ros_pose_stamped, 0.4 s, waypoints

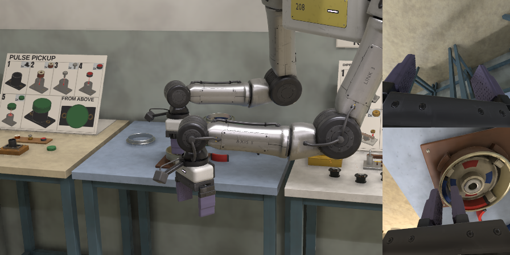R 269 -420 59, 0 0 -100, -71 -70 0, 18. L 449 0 81, 0 0 -100, 0 -100 0, 94. Camera 1120 1227 710, -46 -84 -30, -87 49 -3
right_pose: {position: {x: 0.2685, y: -0.4199, z: 0.0594}, orientation: {x: -0.923, y: 0.386, z: 0.000, w: 0.000}}
right_gripper: {position: 0.0178}
left_pose: {position: {x: 0.4485, y: -0.0001, z: 0.0810}, orientation: {x: -1.000, y: 0.000, z: 0.000, w: 0.000}}
left_gripper: {position: 0.0940}

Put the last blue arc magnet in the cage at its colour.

right_pose: {position: {x: 0.1265, y: -0.4090, z: 0.0658}, orientation: {x: -0.816, y: 0.578, z: -0.001, w: 0.001}}
right_gripper: {position: 0.0298}
left_pose: {position: {x: 0.4485, y: -0.0002, z: 0.0811}, orientation: {x: -1.000, y: -0.001, z: 0.000, w: 0.000}}
